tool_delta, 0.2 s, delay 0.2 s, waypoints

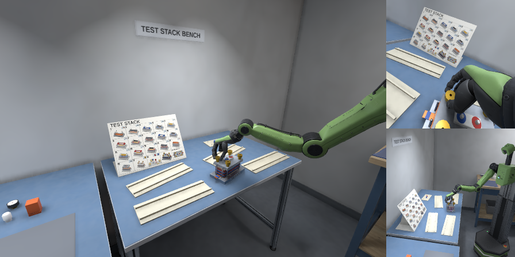R 134 448 831, -21 96 -18, -64 0 77, 15, tips 9 31 123, 26 60 126, 2 62 124, -10 42 56. Base. Camera 559, 0 32 95, 100 -1 0

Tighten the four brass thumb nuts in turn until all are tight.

R498502499499500501487t509520493i497488495m502489496 B500500499
